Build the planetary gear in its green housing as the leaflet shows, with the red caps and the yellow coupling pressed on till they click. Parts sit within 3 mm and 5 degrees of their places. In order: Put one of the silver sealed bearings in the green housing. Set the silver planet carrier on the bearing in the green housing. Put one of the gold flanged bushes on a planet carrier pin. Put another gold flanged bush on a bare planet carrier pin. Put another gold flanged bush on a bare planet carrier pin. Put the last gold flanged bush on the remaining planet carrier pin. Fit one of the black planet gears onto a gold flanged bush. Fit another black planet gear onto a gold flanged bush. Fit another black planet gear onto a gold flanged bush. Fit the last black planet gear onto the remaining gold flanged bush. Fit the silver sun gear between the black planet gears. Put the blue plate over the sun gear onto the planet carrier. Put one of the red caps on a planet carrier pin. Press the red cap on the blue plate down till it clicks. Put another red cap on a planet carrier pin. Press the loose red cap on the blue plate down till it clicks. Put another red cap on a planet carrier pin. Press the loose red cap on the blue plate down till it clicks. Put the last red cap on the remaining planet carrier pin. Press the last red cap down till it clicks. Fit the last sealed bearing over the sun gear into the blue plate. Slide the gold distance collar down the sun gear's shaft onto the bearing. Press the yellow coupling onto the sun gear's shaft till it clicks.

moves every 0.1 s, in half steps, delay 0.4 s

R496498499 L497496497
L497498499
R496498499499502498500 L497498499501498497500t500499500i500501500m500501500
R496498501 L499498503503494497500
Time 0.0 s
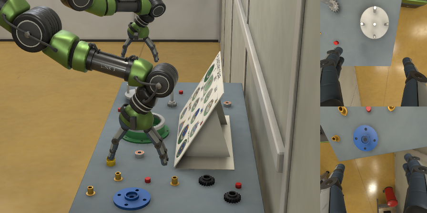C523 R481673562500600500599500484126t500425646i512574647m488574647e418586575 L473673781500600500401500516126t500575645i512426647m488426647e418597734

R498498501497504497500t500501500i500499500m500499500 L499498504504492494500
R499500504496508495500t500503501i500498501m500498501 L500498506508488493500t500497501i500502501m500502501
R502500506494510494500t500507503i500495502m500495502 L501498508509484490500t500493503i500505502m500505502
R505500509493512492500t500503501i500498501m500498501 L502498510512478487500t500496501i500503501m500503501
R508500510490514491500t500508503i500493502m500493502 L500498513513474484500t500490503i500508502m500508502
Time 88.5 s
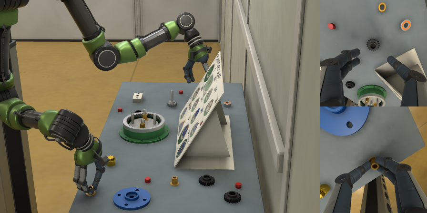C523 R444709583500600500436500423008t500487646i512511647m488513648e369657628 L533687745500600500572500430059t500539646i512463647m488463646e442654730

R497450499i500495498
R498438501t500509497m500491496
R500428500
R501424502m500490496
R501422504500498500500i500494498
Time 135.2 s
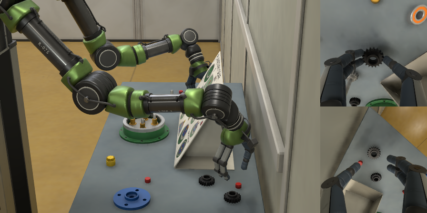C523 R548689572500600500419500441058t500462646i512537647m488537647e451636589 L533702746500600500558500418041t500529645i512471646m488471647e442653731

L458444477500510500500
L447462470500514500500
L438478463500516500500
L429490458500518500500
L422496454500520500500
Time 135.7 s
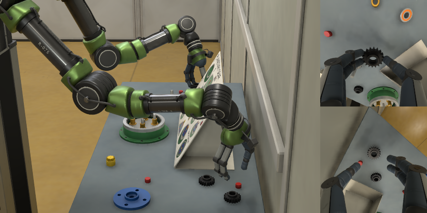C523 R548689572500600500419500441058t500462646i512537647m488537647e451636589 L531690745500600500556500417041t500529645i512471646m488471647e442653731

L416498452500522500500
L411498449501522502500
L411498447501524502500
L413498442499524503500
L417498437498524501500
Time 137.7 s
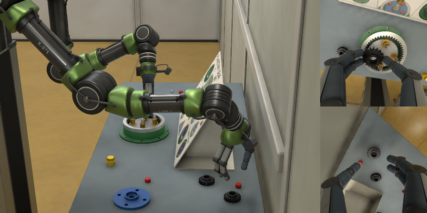C523 R548689572500600500419500441058t500462646i512537647m488537647e451635589 L484687690500600501502501400041t500529645i512471646m488471647e403661719

L486498462498508501500
L487500464498508501500
L487502464497508499500
L488506468
L492512473500506500500
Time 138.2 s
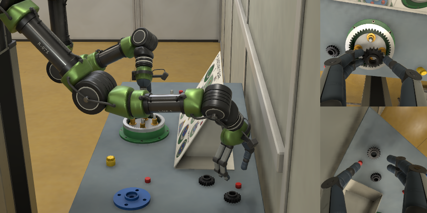C523 R548689572500600500419500441058t500462646i512537647m488537647e451635589 L481687681500600501495501400041t500529645i512471646m488471647e404661719

L494516483500504500500
L497516491
hold
hold
L498502501
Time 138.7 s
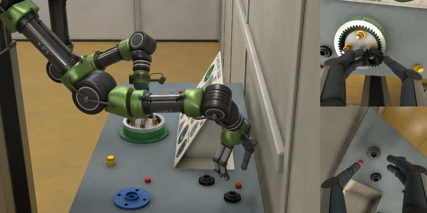C523 R548689572500600500419500441058t500462646i512537647m488537647e451635589 L479689674500600500490500400041t500529645i512471646m488471647e404661719

hold
hold
hold
hold
hold
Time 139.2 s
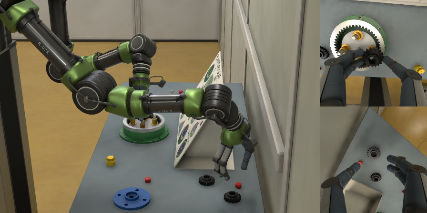C523 R548689572500600500419500441058t500462646i512537647m488537647e451635589 L479690674500600500490500401041t500529645i512471646m488471647e404661719

L499498503
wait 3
L497504503
L497510503500498500500
L496514506
L498516505
L498516505
L497516503
L497514503
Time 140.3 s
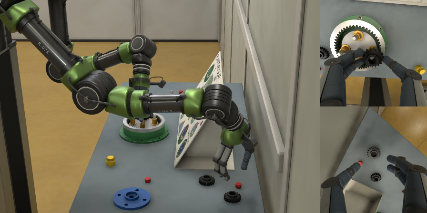C523 R548689572500600500419500441058t500462646i512537647m488537647e451635589 L479691674500600500490500400041t500529645i512471646m488471647e403661719

L498514501
L498514501
L498514501
L498514501
L498512501
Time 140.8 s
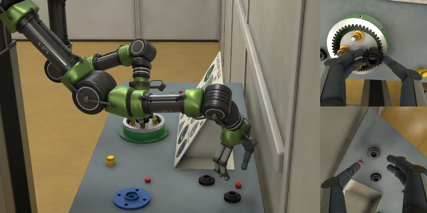C523 R548689572500600500419500441058t500462646i512537647m488537647e451635589 L479695675500600500491500400041t500529645i512471646m488471647e402661720

hold
hold
hold
hold
Lt500495499i500505499m500505499
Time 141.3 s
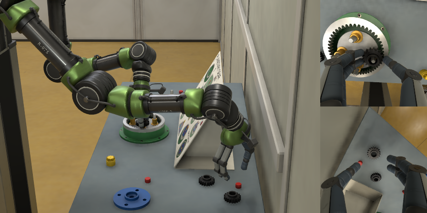C523 R548689572500600500419500441058t500462646i512537647m488537647e451635589 L479698675500600500491500400041t500529645i512471646m488471647e401661720

Lt500501500i500501500m500501500
Lt500502500i500498500m500498500
Lt500502500i500497500m500497500
Lt500503500i500496500m500496500
L498500501t500504500i500496500m500496500
Lt500504500
Lm500498500
hold
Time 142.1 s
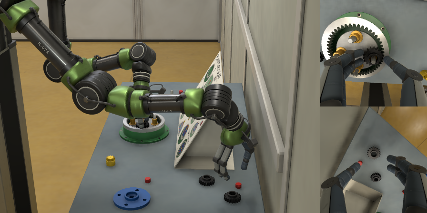C523 R548689572500600500419500441058t500462646i512537647m488537647e451635589 L479698675500600500491500400044t500531645i512470647m488470647e401661720

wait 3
L498494501
L498488501
L498484501
L498482501t500496500i500504500m500504500
L497486499t500495500i500505500m500505500
L499490496m500505500
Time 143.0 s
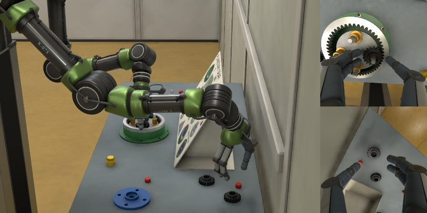C523 R548689572500600500419500441058t500462646i512537647m488537647e451635589 L479698675500600500491500400052t500535645i512466646m488466647e401661720

Lt500499500i500501500m500501500
Lt500495499i500504499m500504499
L498498501t500498500i500501500m500502500
Lt500495499i500504499m500505499
Lt500497501i500504501m500504501
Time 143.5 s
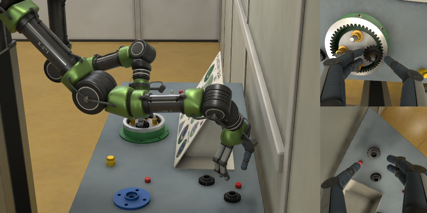C523 R548689572500600500419500441058t500462646i512537647m488537647e451635589 L479695674500600500491500400044t500531645i512470647m488470647e402661720

L498500501t500496501m500504501
Lt500497501i500504501m500503501
Lt500498499i500502499m500502499
Lt500493498i500506498m500506498
Lt500499500i500501500m500501500
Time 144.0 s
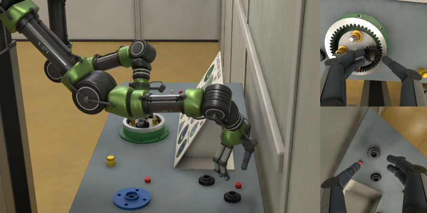C523 R548689572500600500419500441058t500462646i512537647m488537647e451635589 L479695674500600500491500400035t500526645i512474646m488475647e402661720

L498502501t500501501
L496504501
L496506501m500499500
L497508503
L499508503
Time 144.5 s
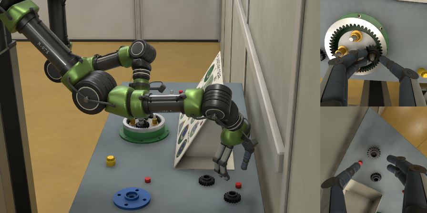C523 R548689572500600500419500441058t500462646i512537647m488537647e451635589 L479695674500600500491500400025t500521644i512479646m488479646e402661720

L499508503
L500506500
L500506500
L498504501
L498504501
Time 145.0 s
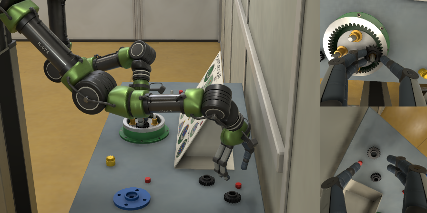C523 R548689572500600500419500441058t500462646i512537647m488537647e451635589 L479697674500600500491500400029t500524646i512477647m488478647e402661720

hold
hold
hold
L498492501
L498480501
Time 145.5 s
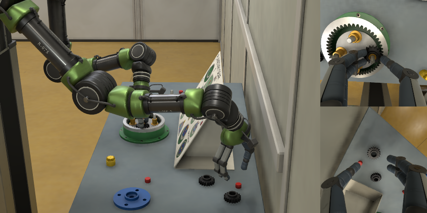C523 R548689572500600500419500441058t500462646i512537647m488537647e451635589 L479698674500600500491500400029t500524646i512477647m488478647e401661720

L500466500
L501454502500498500500m500499500
L498452507500496500500
L495456517500492500500t500502500i500499500m500498500
L494468525500488500500m500499500
L493480532500484500500t500502500i500498500m500498500
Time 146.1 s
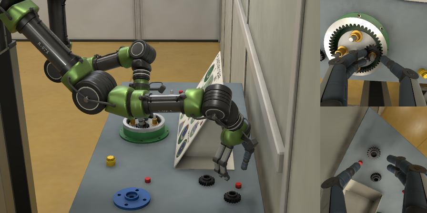C523 R548689572500600500419500441058t500462646i512537647m488537647e451635589 L479695674500600500491500400029t500524646i512477647m488478647e402661720

L492490537500482500500
L493494539500480500500t500502500i500497500m500498500
L493496545500476500500
L492496554500474500500t500503500i500496500m500497500
L489498564502468499500
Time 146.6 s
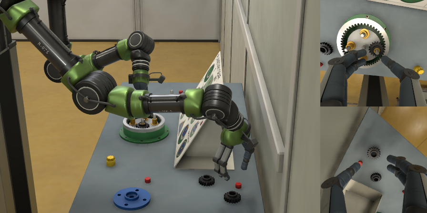C523 R548689572500600500419500441058t500462646i512537647m488537647e451635589 L479688678500600500498500400033t500526646i512476647m488476647e402661720

L489498570502466499500t500503500i500497500m500496500
L488500577502462499500t500503500i500497500
L488500579500460500500t500504500i500497500m500497500
L489500581500458500500i500497500m500497500
L491500580500460500500t500503500i500497500m500497500
